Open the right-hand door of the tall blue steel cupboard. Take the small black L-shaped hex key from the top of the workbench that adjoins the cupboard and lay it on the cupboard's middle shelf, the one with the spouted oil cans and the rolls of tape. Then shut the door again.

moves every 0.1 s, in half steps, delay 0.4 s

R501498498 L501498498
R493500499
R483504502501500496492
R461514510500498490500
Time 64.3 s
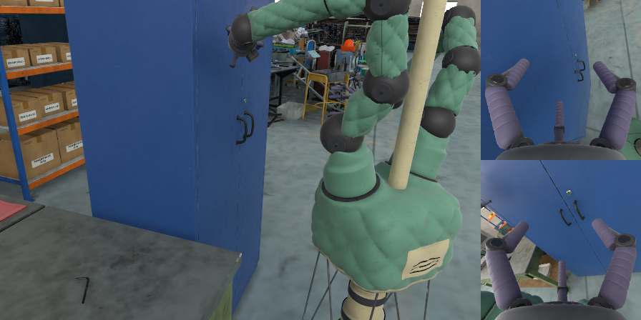C522 R598585620402507516516502599102e682507570 L505534563495529596599489508102e579496458

R437526519498496483490
R412536527497496478500
R393544532498496473490
R382550537498496470500
R376552537498496470490 L501496496
R375552539498496470500
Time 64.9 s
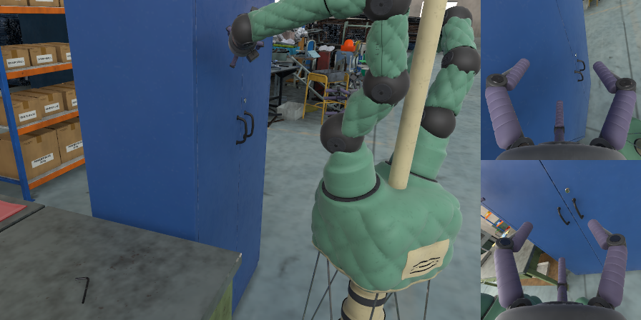C522 R591588622402513515515501599086e677508575 L505534563495529596599489508102e579496458

R375552539499496469491
R375552539498496468500
R375552539498496468493
R378550538498496470500
R381552534498496473497
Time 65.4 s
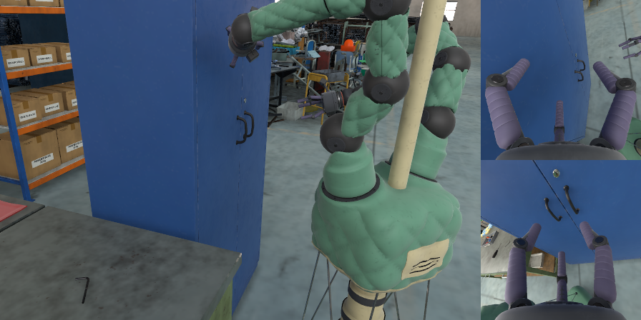C522 R566599630406533510511501599067e661513585 L505534563495529596599489508102e579496458

R390552530499498479500
R397552523500500484500
R407552518500500490500
R414550511
R431544507
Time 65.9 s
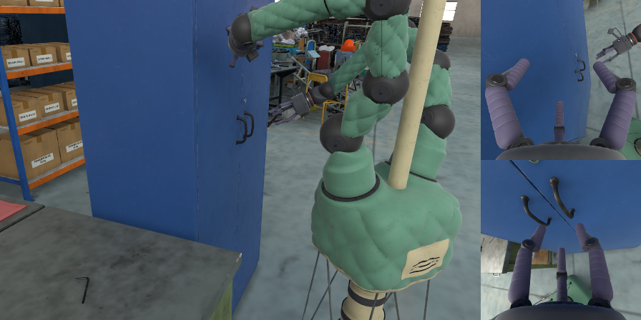C522 R540611638415552506507501600053e640521594 L504534562495529595599489508102e579496458

R449534503
R469520501
hold
hold
R501498498500500500460
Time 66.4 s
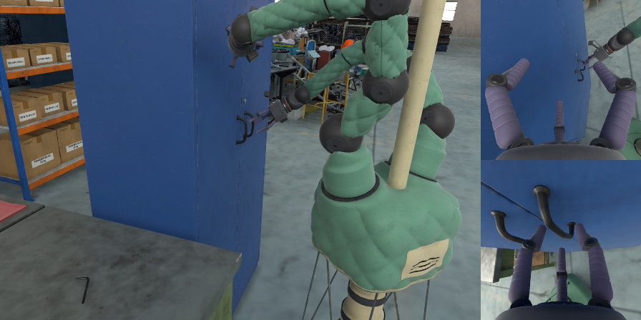C522 R523621641418557505506501600053e627530598 L504534562495529596599489508102e580496458

R503498500500500500460
R503498500500500500460
hold
hold
R501496498500500500460
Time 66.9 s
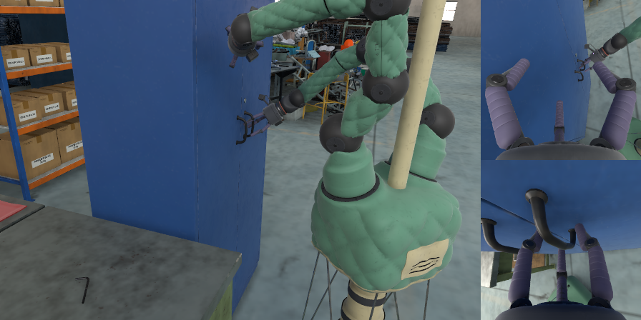C522 R519624641418557505507500600053e624533598 L504534562495529596599489508102e580496458

R501496498500500500476
hold
hold
hold
hold
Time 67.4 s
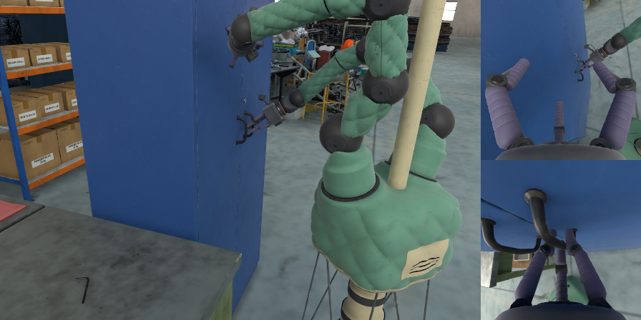C522 R519624641418557505507500600018e623533599 L504534562495529596599489508102e580496458

hold
R511496496 L500508484498498506497
R523496493 L496520469494498511492
R546496490 L491538450491496518500
R570496486500500500500 L491550434487496523484
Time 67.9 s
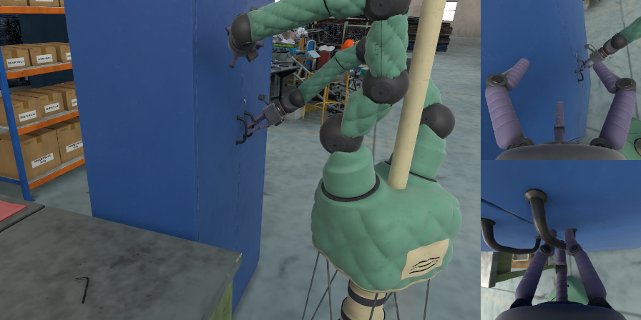C522 R519624642418558506507500600017e623533598 L504534562495529596599489508102e579496458

R599496484500500500500 L485566416485494529500
R628496484 L481576401478494534481
R644496489498498499500 L475586393474494536500
R646496499 L467590390471494536493
R642496508498498499500 L459594391470496535500
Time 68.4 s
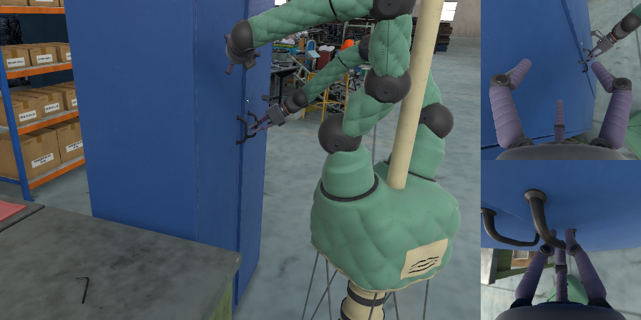C522 R526624640418557505505499600017e629530598 L501542553489534593599502511087e586495463

R640496516 L454594390468496534494
R638496525500498500500 L452594390465498531500
R639496534 L450592389465498528494
R637496542500500500500 L448592392463500527500
R634496550501500498500 L445594393463502524495
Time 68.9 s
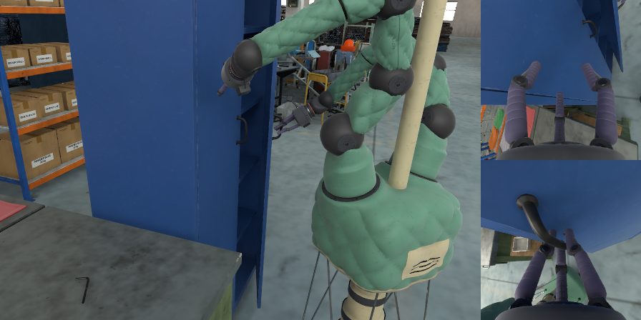C522 R553624639418557503503500600018e645525598 L496559533477545586596526512071e589494475

R629496559501498498500 L441594394461502523500
R626496566 L437594396459504519496
R623496574 L435592398458504518500
R619496582503500500500 L431592400459506516496
R613496589503500500500 L429590400459508513500
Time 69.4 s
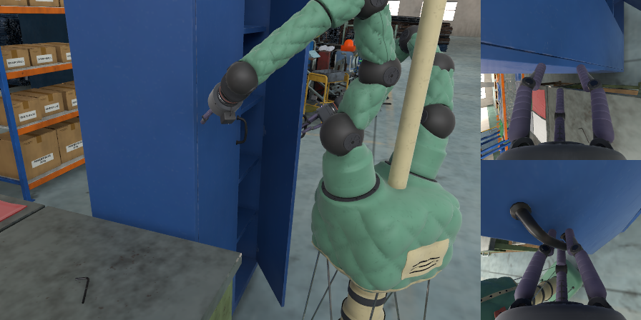C522 R583624648418557500501501600019e665524598 L484580509466560572588548501057e574494484

R609496594503498500500 L426592403459508511497
R601498601 L422590405458510508500
R596498607 L421590407458510505497
R588498611503500500500 L417588409459512503500
R580498609503500500500 L416588410460512499500
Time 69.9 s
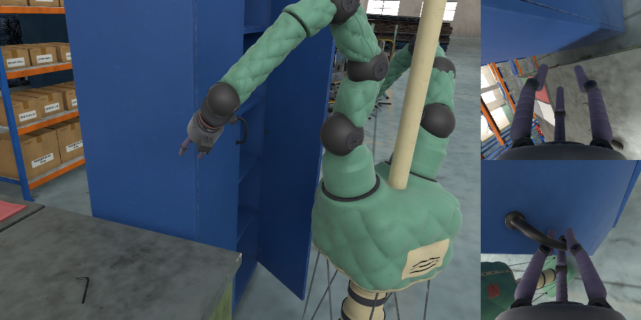C522 R606624664418557498498501600019e675530603 L469599489462574555582555482046e556499479

R565498598503500500500 L411586412460514496500
R551498581 L410586414459514493497
R537498560 L408586417462516490500
R526498541 L406584418463516489500
R517498524 L404582421466518486500
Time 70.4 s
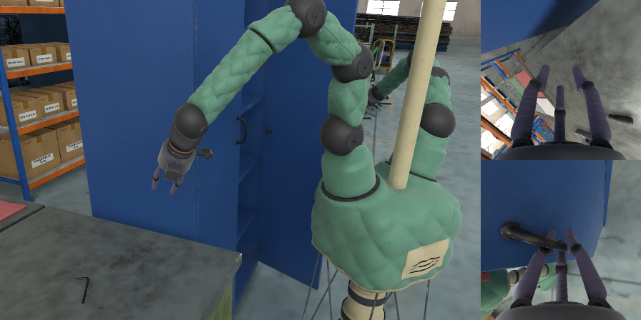C522 R624623686418557496496501600020e678546612 L453617471466587536579547460043e536507471

L403580423466518481500
L402578427469520478500
L404576431472518478500
L412568438476518479500
L420560447481516479500
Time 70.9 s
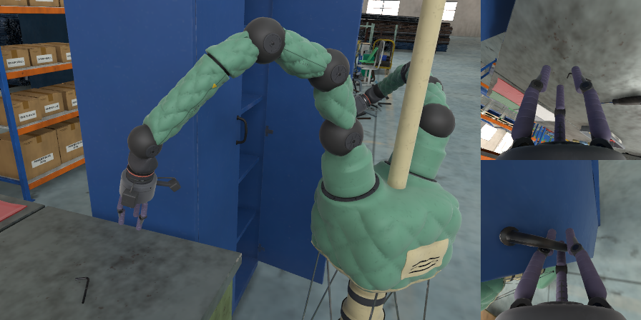C522 R628623695418557496496501600020e677556616 L434635454479596517576527441040e513523465

L437548458484514482500
L454536468488510486500
L472522480
hold
L495500496
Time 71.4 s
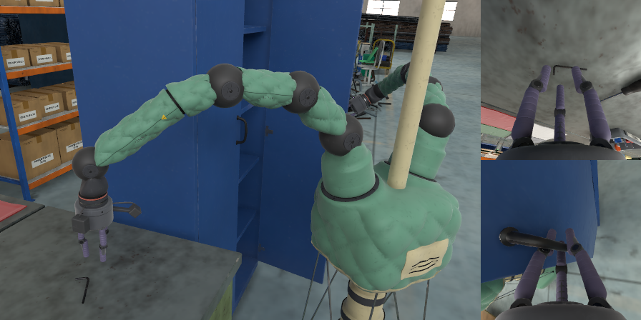C522 R628623695418557497496501600020e677556616 L416649442496600503570505429040e494550461

hold
hold
hold
hold
hold
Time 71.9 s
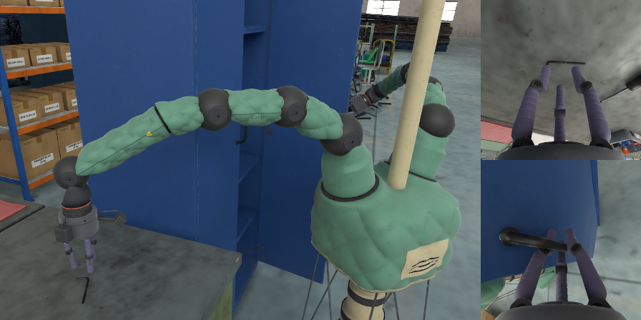C522 R628623695418557497496501600020e677556616 L412652439500600500568500427040e490558461

L504494498
L504492498
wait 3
L503506500
L503518500
L504540498500502500500
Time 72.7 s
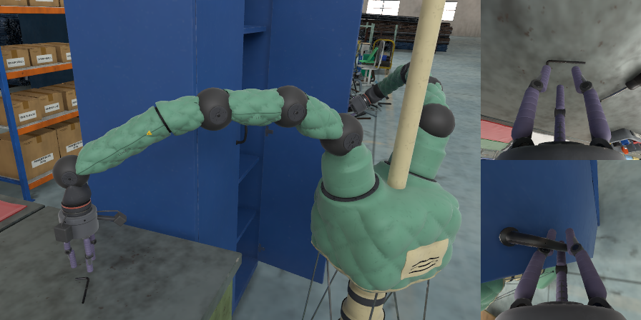C522 R628623695418557497496501600020e677556616 L412652439500600500568500427040e490558461

L502558497
L502570497
L502568497500502500500
L501554498
L501536498
L501518498499500502500
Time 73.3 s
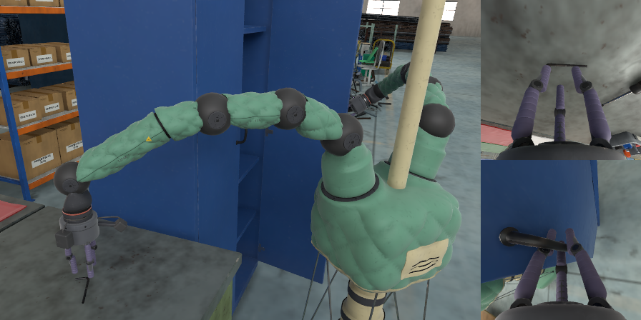C522 R628623695418557497496501600020e677556616 L412658439500600500568500426040e489562461

hold
hold
L506504499500500500460
hold
hold
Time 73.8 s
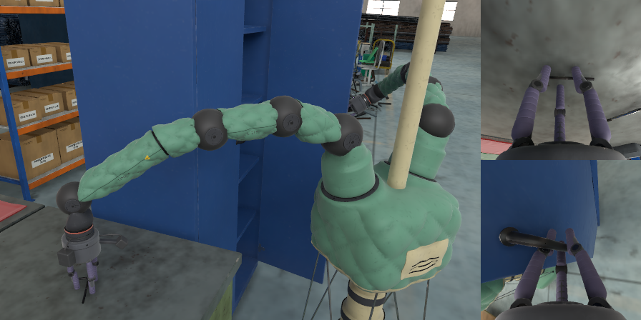C522 R628623695418557497496501600020e677556616 L412668439500600500567500426040e488570460

hold
hold
hold
L504502498
hold
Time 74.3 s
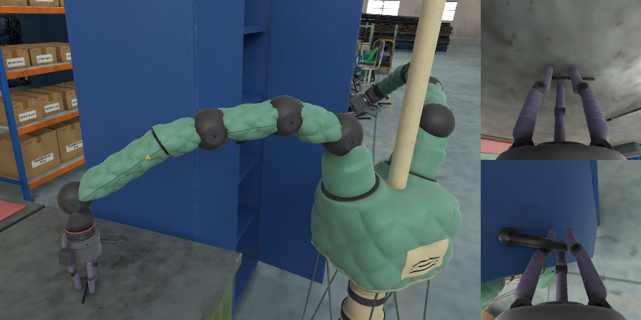C522 R628623695418557497496501600020e677556616 L412668439500600500567500426025e488570461

hold
L504488498
L504474498
L503446500
L501422498
L503422500
L503438500
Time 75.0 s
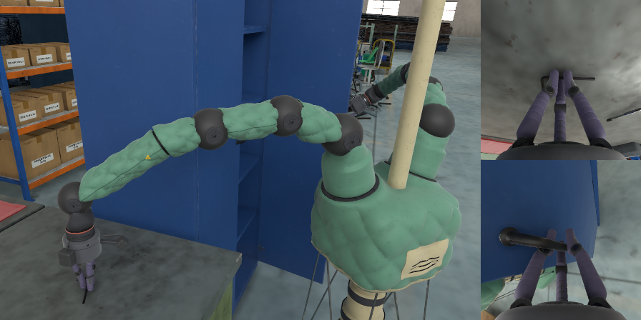C522 R628623695418557497496501600020e677556616 L412668439500600500567500426011e488569461

L503462500
hold
hold
hold
L509494505499504502500
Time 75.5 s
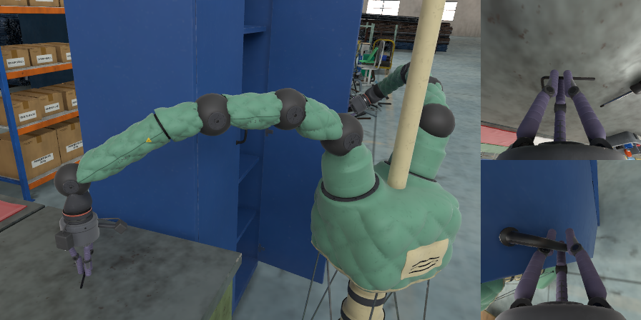C522 R628623695418557497496501600020e677556616 L412656439500600500567500426011e490560461

L518494512496508502500
L536494526489518504500
L549492538485526506500
L564492551481534508500
L574492558478538508500
L578492562477540507500
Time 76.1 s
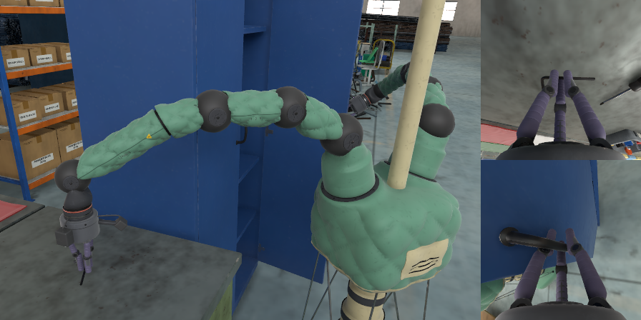C522 R628623695418557497496501600020e677556616 L413655440499600499565499424011e491556462

L580490563475542506500
L580490563476542504500
L580492566476544504500e556456542
L580492566476544504500e557466540
L582492565475544503500e559470539
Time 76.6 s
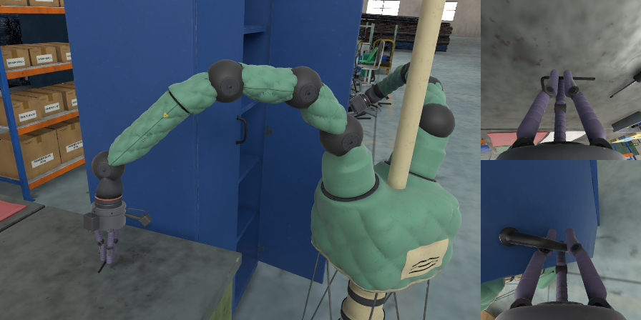C522 R628623695418557497496501600020e677555616 L426654451492598485545490411011e500538470

L580492563475542503500
L580492563476542501500
L579492565476544501500
L579492565474544500500
L579492565474544500500
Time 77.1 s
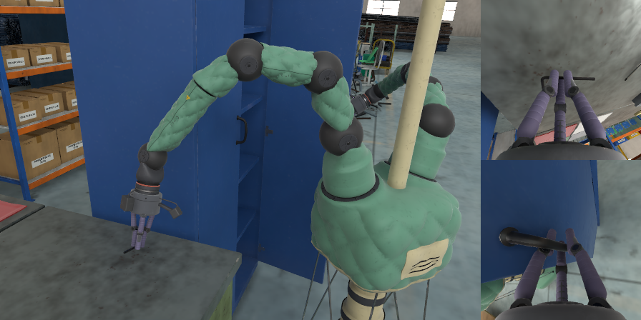C522 R628623695418557497496501600020e677555616 L442653464482594471516474405011e512529478

L579492565476544499500
L579492565476544499500
L579492565476542499500
L578494566476542499500
L575494570476542499500
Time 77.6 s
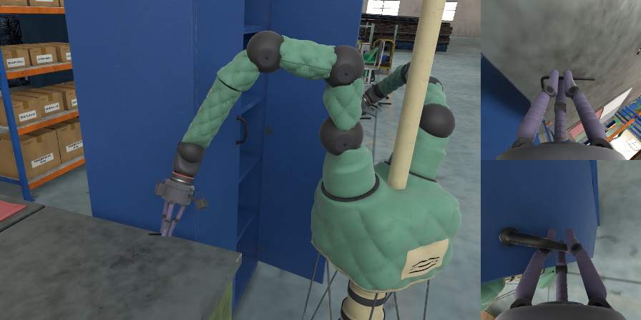C522 R628623695418557497496501600020e677555616 L458652478471588462487457410011e524526484

L574496574476544499500
L572496577477544497500
L568496579475544496500
L564498581475544496500
L563500585475542496500
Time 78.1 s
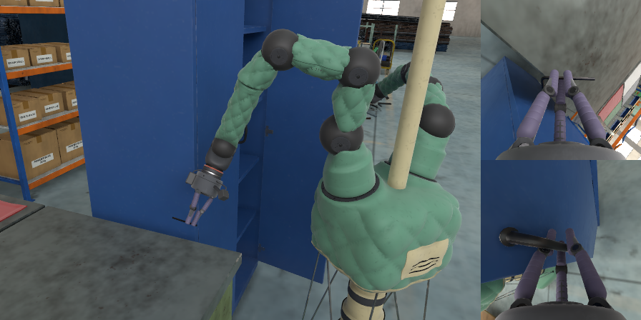C522 R628623695418557497496501600020e677555616 L474651492460581458461443427011e532526489

L559500587475542496500
L556502590475544496500
L552504592475544496500
L547504596478544495500
L543504598478544495500
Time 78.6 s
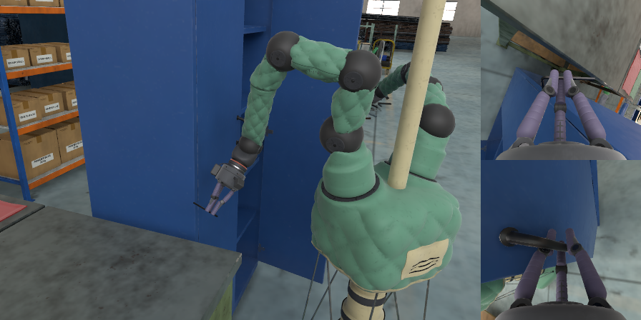C522 R628623695418557497496501600020e677555616 L486651508449575458443434451011e534528495

L540506598477544494500
L537506598477544494500
L533506597475544496500
L531506596477544497500
L531506593477544497500
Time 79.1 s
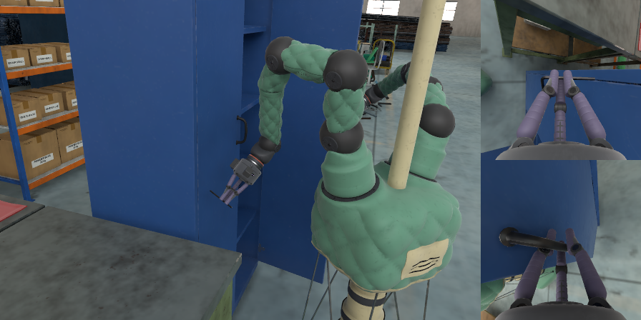C522 R628623695418557497496501600020e677555616 L498652530438570463430430487011e535533512

L531506593477544497500
L531506593478544498500
L531506593478544498500
L532506594478546498500
L531506596480546499500
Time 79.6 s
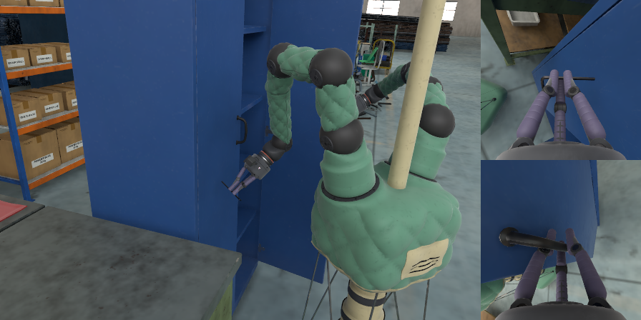C522 R628623695418558497496501600020e677555616 L504654550430566472429433521011e538538527

L533506597480546499500
L533506597480546499500
L533506603482546501500
L535508607482546501500
L537508614484548500500
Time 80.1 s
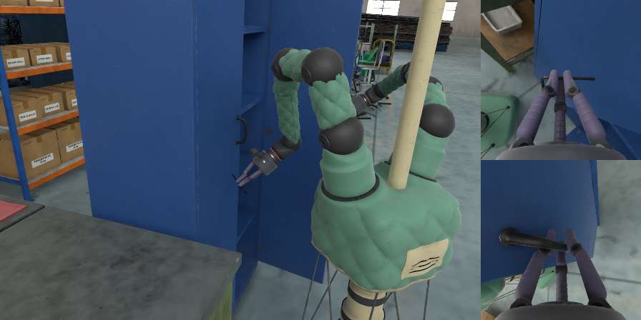C522 R628623695418557497496501600020e677555616 L511656570424563485440440553011e544542538

L539508618484548500500
L541508622486550499500
L540510626486548499500
L541512629487550497500
L537514634488550496500
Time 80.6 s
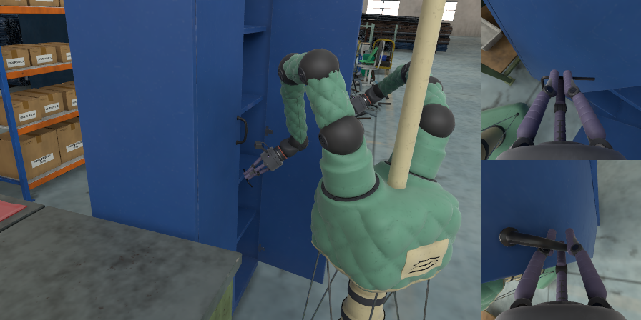C522 R628623695418557497496501600020e677555615 L518658593421562502462449577011e550547548

L533516636489550494500
L526520638489548491500
L520524639490548490500
L512528640492548488500
L502532629493544487500
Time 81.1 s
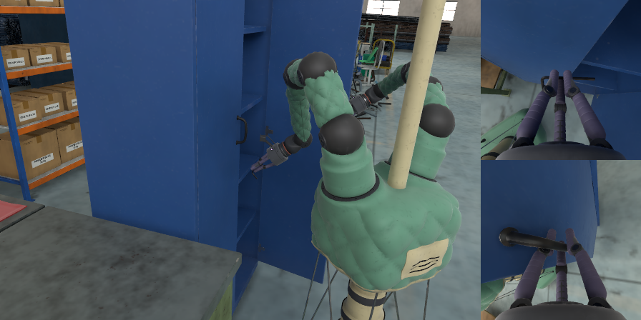C522 R628623695418557497496501600020e677555615 L526661620426564522491458590011e555552557

L492532613493540487500
L489526585494530488500
L487516558496522492500
L491508531
hold
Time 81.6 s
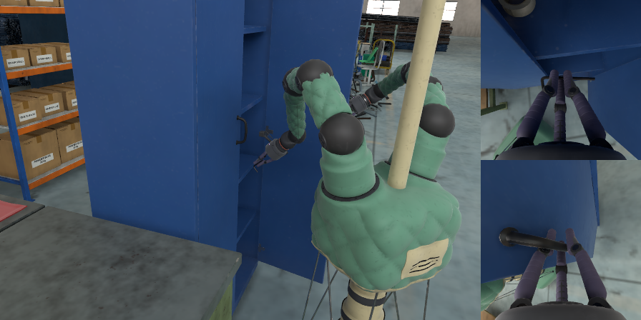C522 R628623695418558497496501600020e677555615 L529667648440571538518466592011e554561566

hold
hold
L498496496
hold
hold
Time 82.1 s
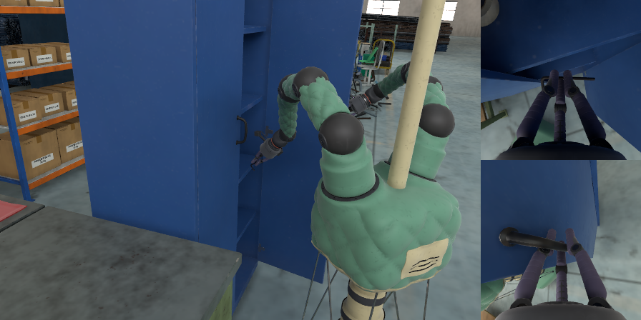C522 R628623695418557497496501600020e677555615 L528671658449574543527467590011e552565568

hold
L497496495
hold
hold
L499498494
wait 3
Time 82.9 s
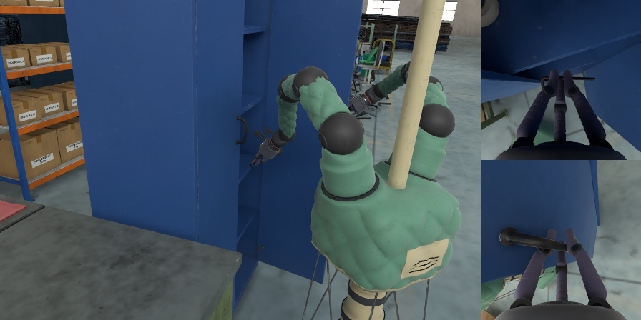C522 R628623695418557497496501600020e677555615 L527671658449574543527467590011e551565568

L490498500
L478502505502500501500
L455508515
L435516525503500502500
L413522533505500504500
L399528537506500505500
L395536539
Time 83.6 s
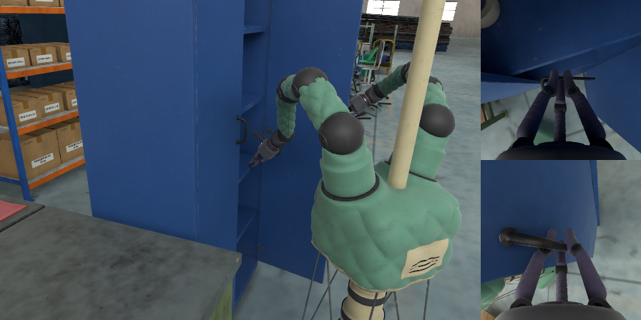C522 R628623695418557497496501600020e677555615 L525671659448574543527467590011e551565568

L400544536505502504500
L416552528
L438554520
L463548511
L482536504502500501514
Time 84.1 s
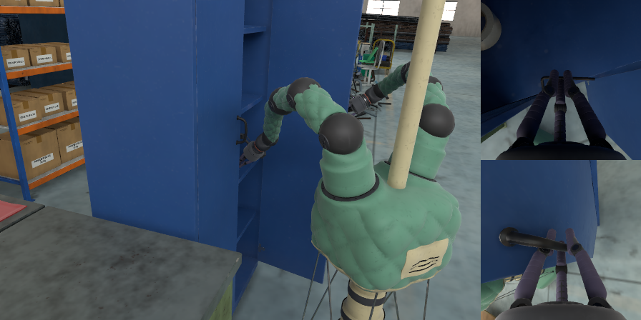C522 R628623695418557497496501600020e677555615 L505679667446572544528465590011e543580571

L494520498502500501512
hold
hold
hold
hold
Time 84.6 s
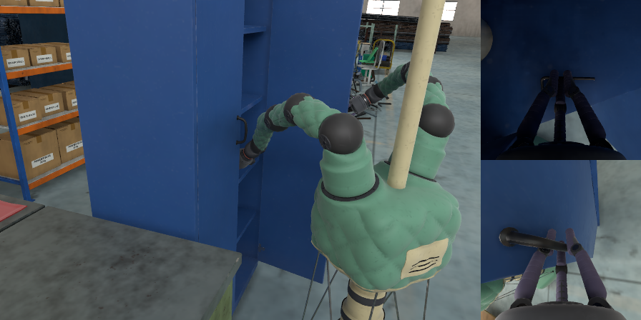C522 R628623695418557497496501600020e677555615 L496689670446571545529465589011e542594572

hold
hold
L502486497
L507470495
L517442491500500500505
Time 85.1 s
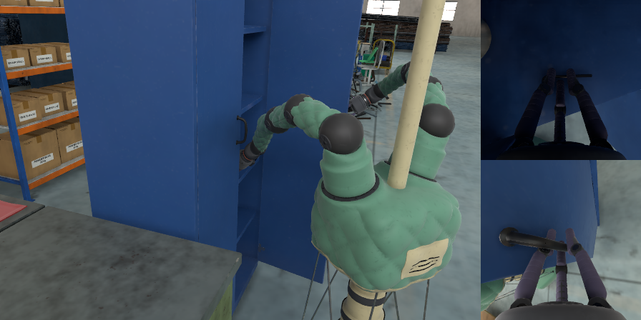C522 R628623695418557497496501600020e677555615 L496689670446571545529465589022e542594572

R505498494 L534422483500500500511
R500498487 L563422468
R496498476 L594434455499498502520
R486498456 L616452444
R474498436 L624464437499498502512
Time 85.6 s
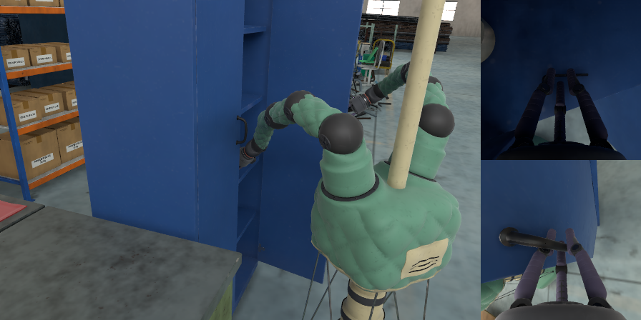C522 R628623695418557497496501600020e677555615 L499682670446571546529465589024e542586571

R457498412501500498500 L621470428497498500500
R441498394501500498500 L614472414496498502514
R425498385501502498500 L596472398
R415498382 L577474383498498503512
R407498386 L552476370498496503500
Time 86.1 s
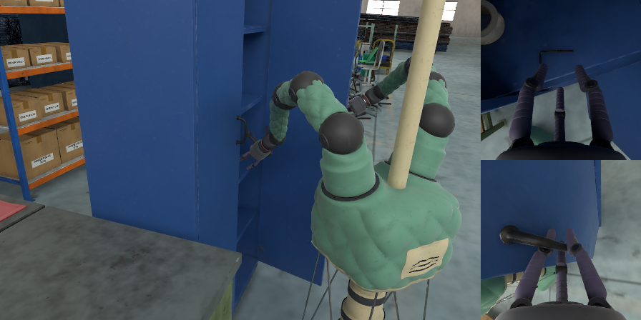C522 R625623689418557498498500600020e678549613 L518673661445570545529465589055e547571569

R400498391500500497500 L531478361499496504509
R393498397500500497500 L508480358499494504500
R388498403500500497500 L490480354501494506508
R381498411501500498500e447472489 L479482353502492507500
R377498420500502500500 L476482353501492508508
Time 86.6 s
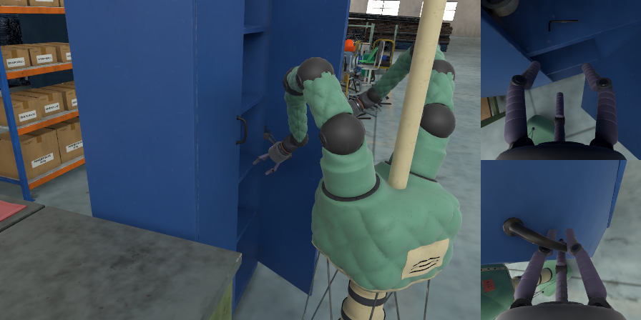C522 R607623666418557500500500600019e675530602 L536667636443570543528467590080e555555559

R372498429 L475482355503492510500
R370498438 L473482356503492510506
R367498446501500498500 L474484365503492510500
R364498456500502500500 L476486379503492510503
R360498464 L482488407502492507500
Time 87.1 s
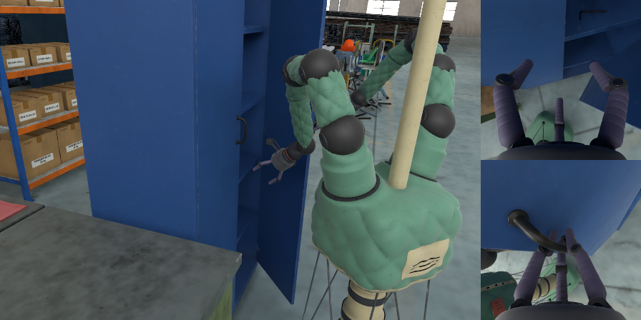C522 R583624649418557502503500600019e665523598 L533663607438566542526467591095e551546545

R360496474500502500500 L488492434501494506500
R358496482500502500500 L493494464
R359496491502504501500
R364496502
R371496508
